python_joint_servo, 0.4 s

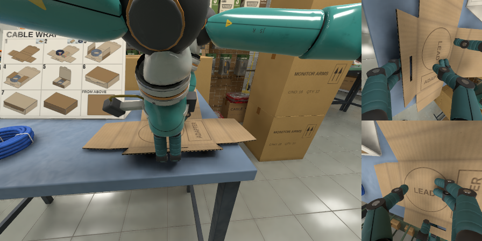R joints 63 51 -49 91 -100 74 -23, 529 -143 893, 15 36 -92, -32 -87 -39, 52, tips 0 -36 146, 12 34 147, -12 32 146. L joints 93 19 -86 103 -131 77 91, 428 -121 900, 51 -19 -84, 79 -29 54, 49, tips 0 31 146, 12 -35 147, -12 -35 147. Torso joints 481. Base. Head -25 27. Camera 190 -39 1066, 81 -38 -45, -42 -91 0
right.servo_j([1.095, 0.886, -0.851, 1.595, -1.744, 1.299, -0.404])
right.gripper.move(0.052)
right.move_thumb(0.000, -0.036, 0.146)
right.move_index(0.012, 0.034, 0.147)
right.move_middle(-0.012, 0.032, 0.146)
left.servo_j([1.623, 0.333, -1.495, 1.800, -2.291, 1.340, 1.582])
left.gripper.move(0.049)
left.move_thumb(0.000, 0.031, 0.146)
left.move_index(0.012, -0.035, 0.147)
left.move_middle(-0.012, -0.035, 0.147)
torso.move(0.481)
base.move(0.000, 0.000, 0.000)
head.move(-0.435, 0.473)

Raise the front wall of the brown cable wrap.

right.servo_j([1.072, 0.877, -0.857, 1.584, -1.751, 1.269, -0.421])
right.gripper.move(0.064)
right.move_thumb(0.000, -0.037, 0.146)
right.move_index(0.012, 0.041, 0.148)
right.move_middle(-0.012, 0.048, 0.148)
left.servo_j([1.656, 0.348, -1.497, 1.775, -2.310, 1.309, 1.569])
left.gripper.move(0.038)
left.move_index(0.012, -0.026, 0.146)
left.move_middle(-0.012, -0.026, 0.147)
